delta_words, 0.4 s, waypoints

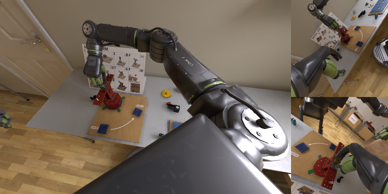R -215 373 346, 1 100 0, -17 1 -98, 17, tips 12 31 124, 24 63 125, 6 62 124, -10 41 63, -21 39 57. L -464 304 83, 0 100 0, -58 0 -82, 40, tips 15 -19 125, 23 -74 125, 6 -75 126, -10 -40 66, -21 -39 60. Base. Head -30 55. Camera 1386, 0 82 57, 100 0 0

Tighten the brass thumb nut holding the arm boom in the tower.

R right 1 cw 45 close 16t506510497i499494498m500496499r500500495l500500496 L right 1 up 1 tipaway 0 close 1t500501500i499499500r500500499l501500500 B500500500
